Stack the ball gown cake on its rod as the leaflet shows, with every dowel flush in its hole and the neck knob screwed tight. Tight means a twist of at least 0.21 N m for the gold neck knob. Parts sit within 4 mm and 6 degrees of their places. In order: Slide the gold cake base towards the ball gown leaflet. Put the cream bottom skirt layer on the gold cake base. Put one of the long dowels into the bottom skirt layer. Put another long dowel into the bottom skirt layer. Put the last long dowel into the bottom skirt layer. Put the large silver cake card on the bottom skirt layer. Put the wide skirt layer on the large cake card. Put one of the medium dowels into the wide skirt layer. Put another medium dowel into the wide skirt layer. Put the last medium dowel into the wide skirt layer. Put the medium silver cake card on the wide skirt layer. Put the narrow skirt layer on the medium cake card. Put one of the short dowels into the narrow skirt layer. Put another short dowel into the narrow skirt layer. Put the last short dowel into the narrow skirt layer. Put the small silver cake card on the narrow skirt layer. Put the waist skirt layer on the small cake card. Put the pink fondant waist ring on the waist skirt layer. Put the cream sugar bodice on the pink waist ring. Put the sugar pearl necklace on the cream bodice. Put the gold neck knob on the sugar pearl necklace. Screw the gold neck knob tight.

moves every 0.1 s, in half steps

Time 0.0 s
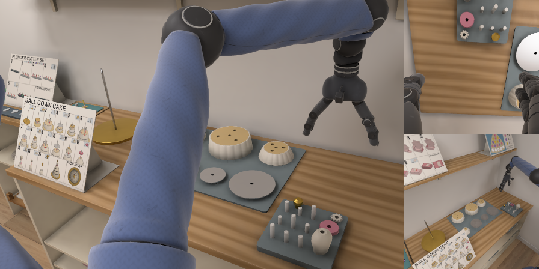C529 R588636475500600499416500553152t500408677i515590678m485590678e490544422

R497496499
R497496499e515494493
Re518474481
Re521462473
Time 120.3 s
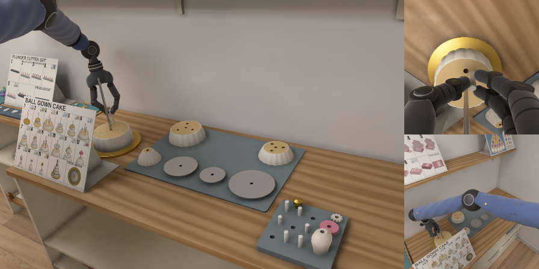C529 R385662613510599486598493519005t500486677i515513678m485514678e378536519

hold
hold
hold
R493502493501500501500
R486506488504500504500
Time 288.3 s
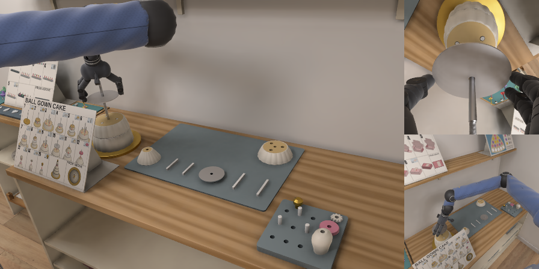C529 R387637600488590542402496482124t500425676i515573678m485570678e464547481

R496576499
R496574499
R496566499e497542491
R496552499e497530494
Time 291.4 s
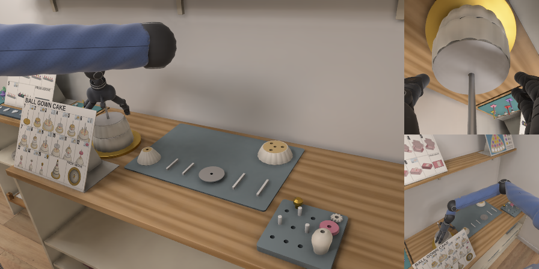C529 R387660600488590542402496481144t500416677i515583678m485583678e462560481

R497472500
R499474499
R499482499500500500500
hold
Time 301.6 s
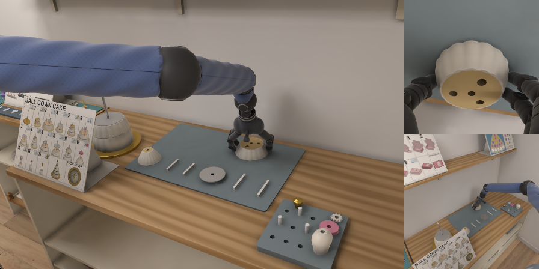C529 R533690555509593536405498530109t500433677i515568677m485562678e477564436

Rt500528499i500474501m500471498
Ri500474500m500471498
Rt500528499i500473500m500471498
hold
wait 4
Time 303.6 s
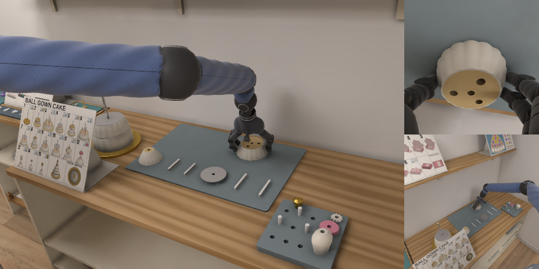C529 R534690555510593536405498530103t500435677i515564678m485558678e477564436

R499486499
R499480499
R497476500
R496472499
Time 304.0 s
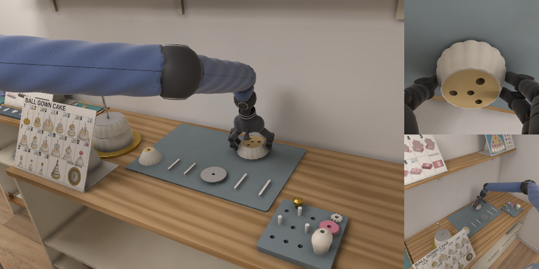C529 R534688555511593536405499530103t500435677i515563678m485557678e478563435

R496472499
R496472499e501490510
R496476501e500492511
Re498498513
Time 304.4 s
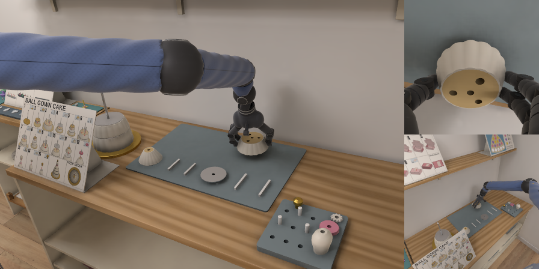C529 R534683555511593536405500530102t500435677i515562678m485557678e478560434

hold
hold
R497494497
hold
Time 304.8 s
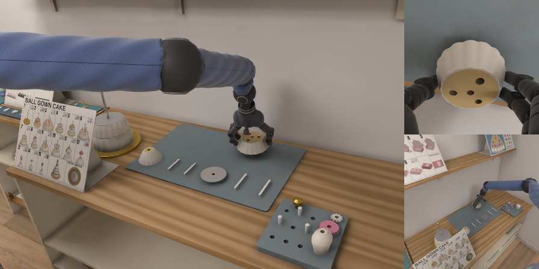C529 R534683555511593536405500530102t500435677i515562678m485556678e478559434

hold
hold
R496494499
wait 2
R496486499
R494476500
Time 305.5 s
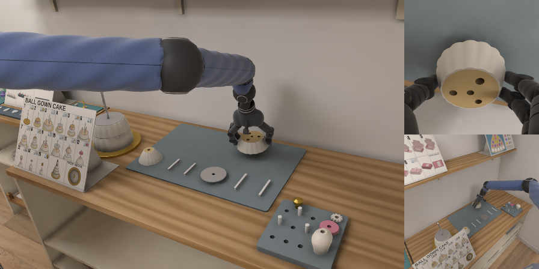C529 R534681555511593536405500530102t500435677i515562678m485556678e478559433

R492466500
R486458503
R474448505500498500500
R462442509500496500500
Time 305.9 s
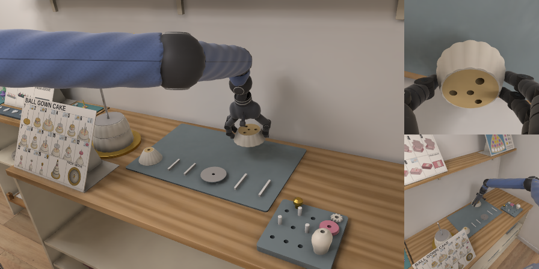C529 R530673556511593536404500529102t500435677i515562678m485556678e479556431

R446436516500494500500i500480499
R433434520500492503500
R422430523500490503500e503474500
R416434523499490501500e501476501
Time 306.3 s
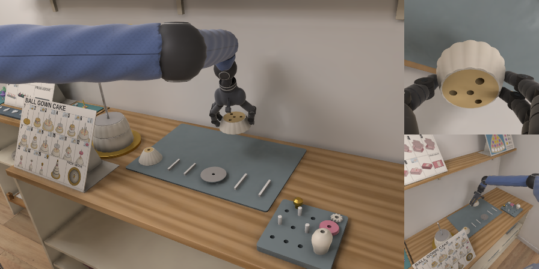C529 R516659560508593537403499524102t500435677i515562678m485556678e480550427

R410434525500490500500e501478504
R409438527499492501500e500480508
R408440528500492503500e500482514
R405444528500492503500e500484523
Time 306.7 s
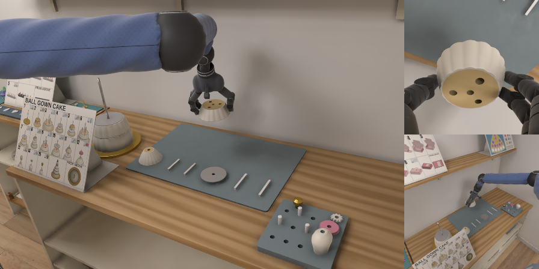C529 R497647566506593537402499518102t500435677i515562678m485556678e481545428

R405444528499492501500
R405444528499490501500
R405444528500490503500
R405446528500492503500
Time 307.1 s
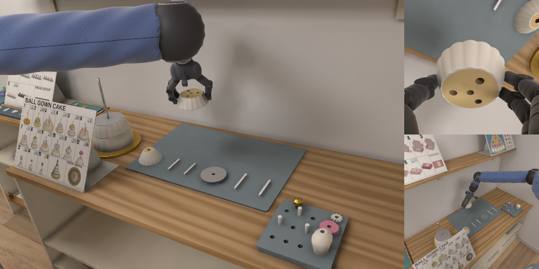C529 R479638571504593537401499512102t500435677i515562678m485556678e481541432

R405446528499492501500e495484538
R405448528499492501500e495476538
R405448528500492500500
R402448528499492501500
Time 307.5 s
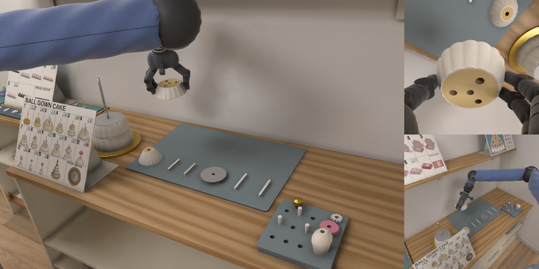C529 R457626578501593538400499506102t500435677i515562678m485556678e479537440

R403446527500492503500
R402450528500492503500
R403452527499490501500e488480551
R401450530500490500500e485478556
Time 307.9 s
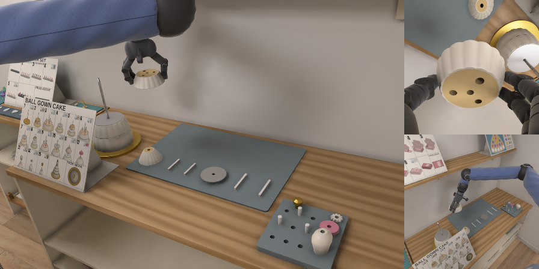C529 R437616584498593537400498500102t500435677i515562678m485556678e477533450

R402452528500492500500e484476555
R401458527499492501500
R401460530499492501500
R399462531501490501500
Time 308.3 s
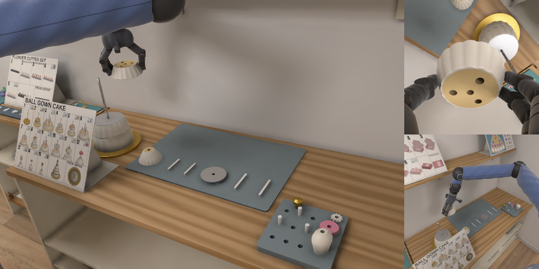C529 R416607590496593537400497494102t500435677i515562678m485556678e472527464

R399476528501490501500e474490562
R402484525499492501500e471490565
R412492524499494501500e474496556
R423500521
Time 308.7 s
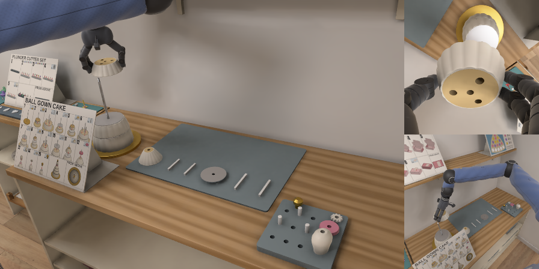C529 R397606596493593536401497489102t500435677i515562678m485556678e466525477

R439506517
R452506513
R465506507
R476504504
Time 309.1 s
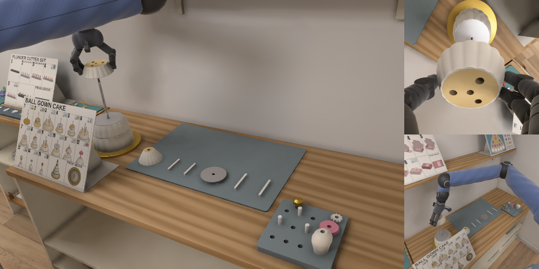C529 R388608598493593536401497489102t500435677i515562678m485556678e462526485

R484502501
R492498500
hold
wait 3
R497498500
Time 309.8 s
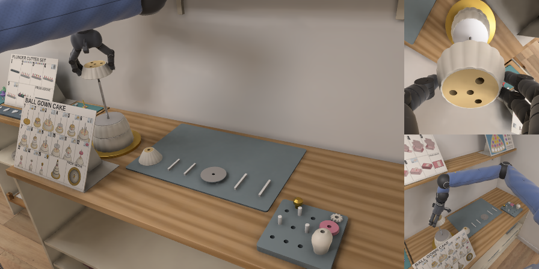C529 R387608599493593536401497489102t500435677i515562678m485556678e461527486

hold
hold
hold
R494506497
R493516498
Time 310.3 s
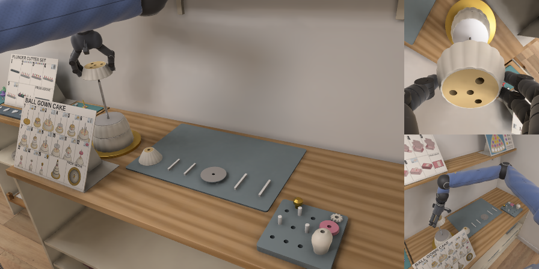C529 R386610599493593536401497489102t500435677i515562678m485556678e461527486

R494516500
R497506500
R496502499
R496504499
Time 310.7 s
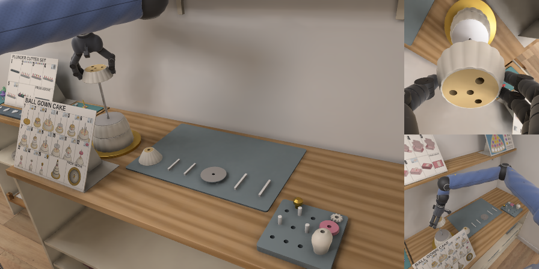C529 R386613599493593536401497489102t500435677i515562678m485556678e461529486

R496506499
R497504500
R497502500
hold
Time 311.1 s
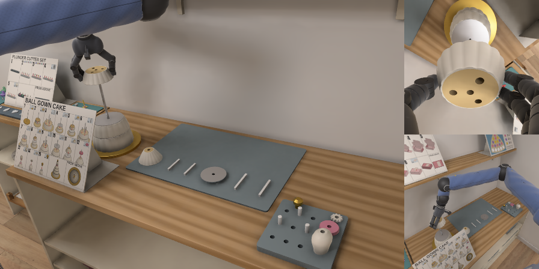C529 R386614599493593536401497489102t500435677i515562678m485556678e461530487

hold
hold
R497504497
R497514497
R496520499
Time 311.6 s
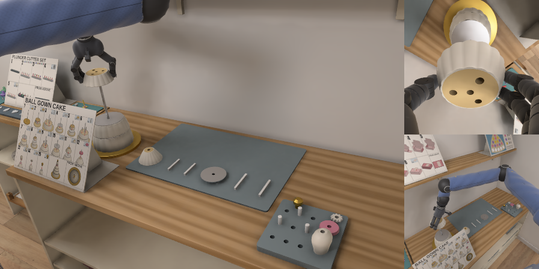C529 R386616599493593536401497489102t500435677i515562678m485556678e462532486

R496518499e504510499
R496510499
hold
hold
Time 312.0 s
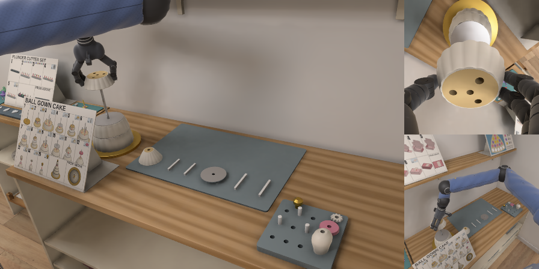C529 R386619599493593536401497489101t500435677i515561678m485556678e462533487

hold
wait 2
R496506499
R496516499
R497528500
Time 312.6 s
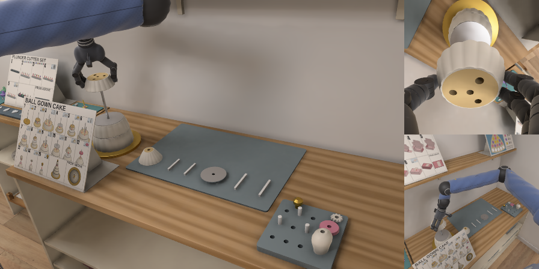C529 R386622599493593536401497489101t500435677i515561678m485556678e462534487

R497536500
R496542499
R496540499
R494540497
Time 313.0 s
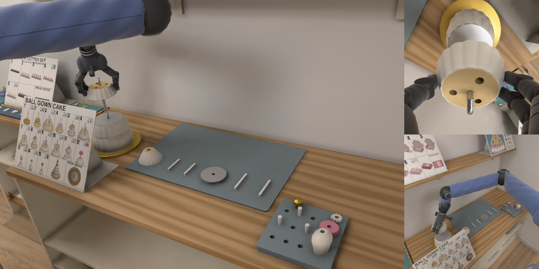C529 R386632599493593536401497489101t500435677i515561678m485555678e461540487

R496540499
R496540499t500530498i500482499e500526497
R496540499e500524497
R497538500e499524499
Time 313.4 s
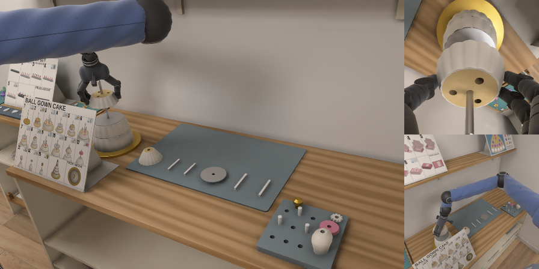C529 R386640599493593536401497489101t500435677i515561678m485555678e461545487

R496538499
R496530499
R496520499
R496510499
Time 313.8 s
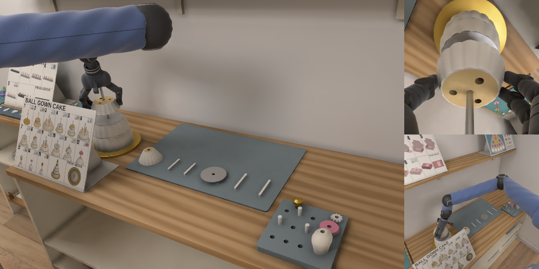C529 R386648599493593536401497489101t500435677i515561678m485555678e461549487

hold
hold
hold
R497506500
R497518500
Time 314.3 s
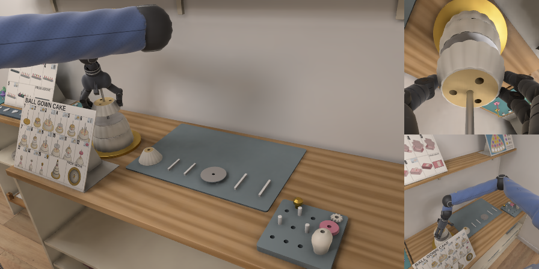C529 R386650599493593536401497489100t500435677i515561678m485555678e461550487

R496526499
R497528500
R497526500
R496522499
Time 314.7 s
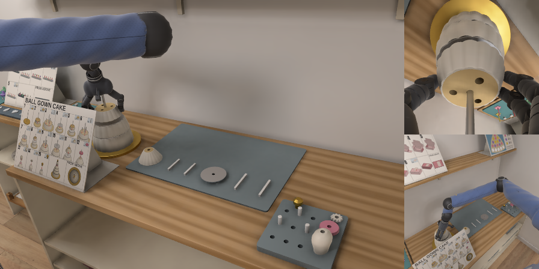C529 R386656599493593536401497489100t500435677i515561678m485555678e460555487

R496512499
hold
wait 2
Rt500515501i500491500m500488500
Rt500501500i500500501m500500501
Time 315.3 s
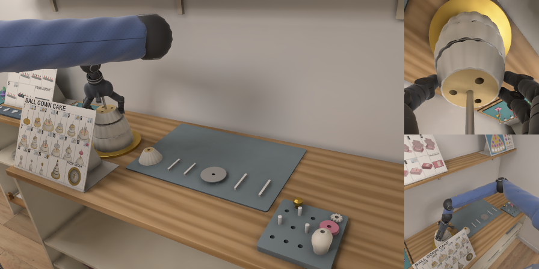C529 R386658599493593536401497489100t500435677i515561678m485555678e460556486

Rt500499500i500501500m500501500
Rt500497500i500503500m500503500
Rt500494500i500506500m500507500
Rt500490500i500511500m500515500
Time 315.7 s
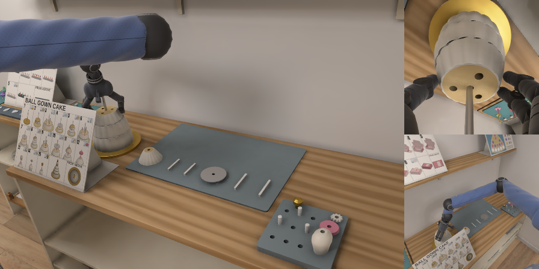C529 R386657599493593536401497489104t500433677i515563678m485557679e460556486

Rt500488499i500514500m500518499
Ri500509500
Rt500496500
Rt500500501
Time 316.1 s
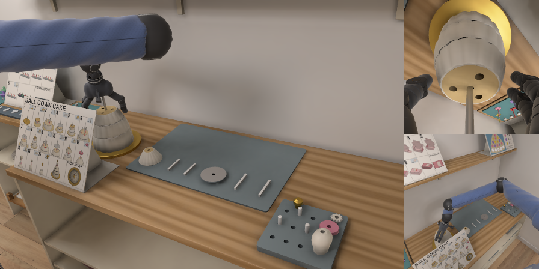C529 R386657599493593536401497489132t500421676i515576678m485575678e460556486

Rt500501500
Rm500501500
R497498500
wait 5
R496492499
R496482499
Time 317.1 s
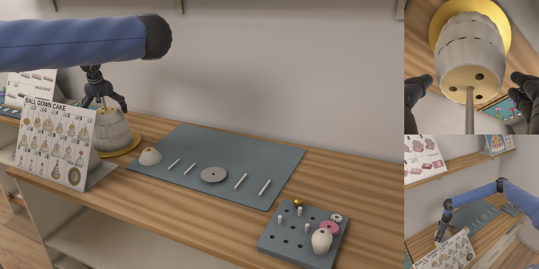C529 R386657599493593536401497489132t500422676i515576678m485576678e460556486

R497470500
R499458499e504474499
R499454499
R497460500
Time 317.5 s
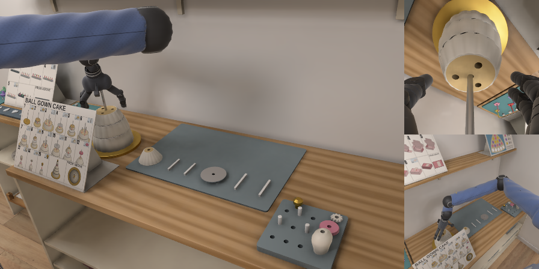C529 R386649599493593537401497489132t500422676i515576678m485576678e461551486

R496476499
R496486501
hold
hold
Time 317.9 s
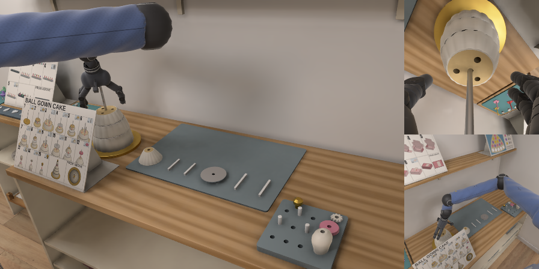C529 R386647599493593536401497489132t500422676i515576678m485576678e461549487

hold
R505488470t500509500i500492500m500491500
R516480442t500512500i500488500m500487500
R534478423500498500500t500511500i500488500m500488500
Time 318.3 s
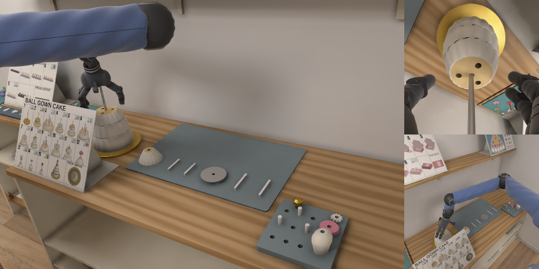C529 R388645593493593536401497489117t500429677i515569678m485569678e464548481

R551482415497494500500t500507500i500488500m500488500e544484413
R562490415497490500500t500504500i500488500m500487500
R566496419496488501500t500505500i500488500m500487500
R571502421494486500500t500507500i500488500m500488500
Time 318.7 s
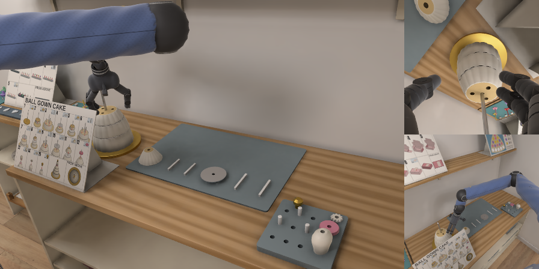C529 R401643575491593535402497482095t500437677i515554678m485553678e473546461

R573502423494486500500t500509500i500488500m500488500e531492397
R575506425494488500500t500509500i500488500m500488500e527492399
R576506426496490499500t500509500i500488500m500488500e523492400
R575508425496490499500t500511500i500488500m500488500
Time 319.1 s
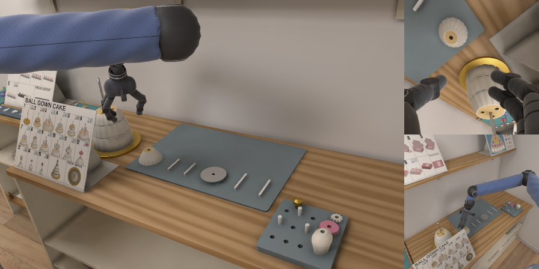C529 R416644561488594531403496474072t500446677i515542678m485541678e479544440

R575508428496488499500t500512500i500488500m500488500
R576512429494488500500t500512500i500488500m500488500
R576512429494490500500t500512500i500489500m500490500
R578512428496490499500t500512500i500495500m500495500e503492419
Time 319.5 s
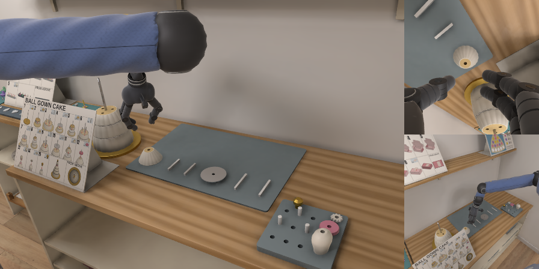C529 R433646545485595528406495466043t500461677i515527678m485526678e481544420

R579512429496490499500t500512500i500496500m500497500e501488421
R579512429496490499500t500501500m500499500
R578514428496490499500t500506498i500492498m500493498
R577512431497490497500t500504500i500499500m500499500
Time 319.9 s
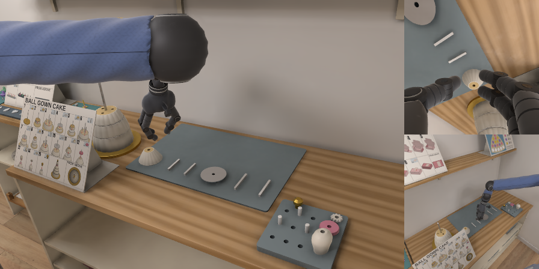C529 R453650527484596524409495458027t500471676i515520678m485521678e481542403

R576514429497490497500
R576514429496490499500t500503501e492494443
R576514429496488499500t500508497i500495498m500494498e494492453
R579516429496488499500t500501500i500501500m500501500e494496459
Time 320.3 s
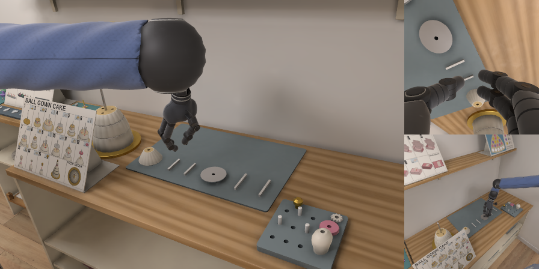C529 R470654512483596521413495451019t500478676i515519678m485519677e480541391

R577516431496490499500e491498459
R579514429496490496500
R576516429496490496500
R576516429496490499500
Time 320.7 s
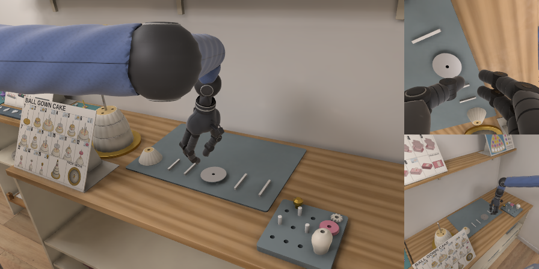C529 R487658497482597517417494444021t500477676i515521678m485521678e478541382

R576516429496490499500
R577516431496490496500
R577516431496488496500
R576518429496488496500e500496497
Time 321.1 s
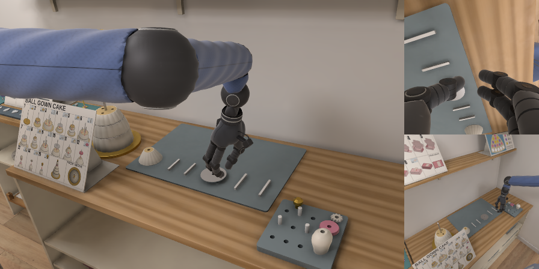C529 R505662482481597513422494438022t500477676i515521678m485521678e477541378

R576520429496488496500
R577518431496488496500
R576520429496488496500
R575524430496488496500
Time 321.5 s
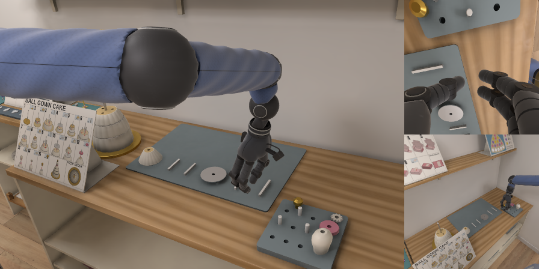C529 R522667467482598510428494431022t500477676i515521678m485521678e477541377

R573526432496488496500
R572530433496490496500
R566534439497492497500
R546536455497496497500
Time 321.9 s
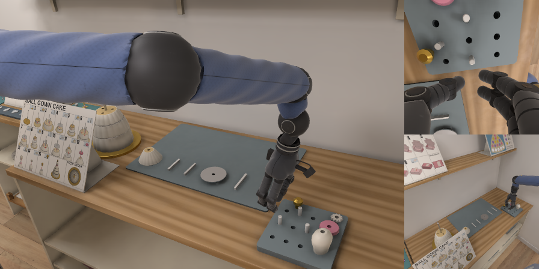C529 R536673454482598507433493426022t500477676i515521678m485521678e478544381

R526532475
R509520489
hold
hold
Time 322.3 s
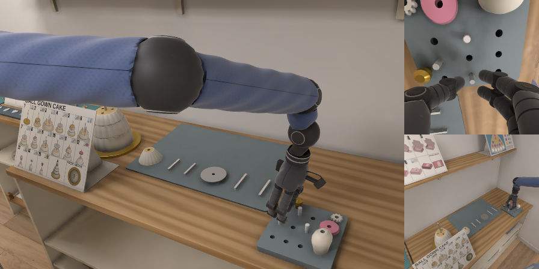C529 R542680449483598506434493426022t500477676i515521678m485521678e478546383

hold
hold
hold
hold
R496496501
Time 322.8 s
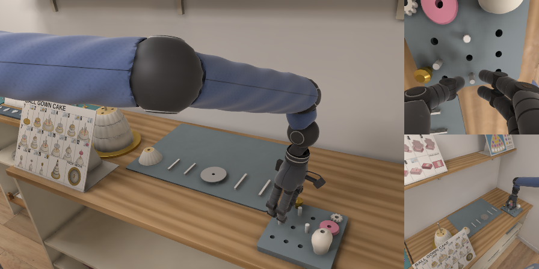C529 R542680449484598505433493426022t500477676i515521678m485521678e478546383

hold
hold
hold
R494510497e507506521
R493522496
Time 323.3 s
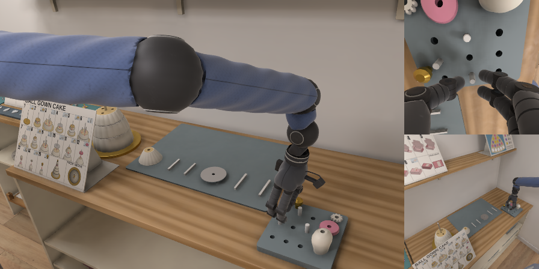C529 R542681449483598505434493426022t500477676i515521678m485521678e478545383

R496524499
R494520497
R496510499
hold
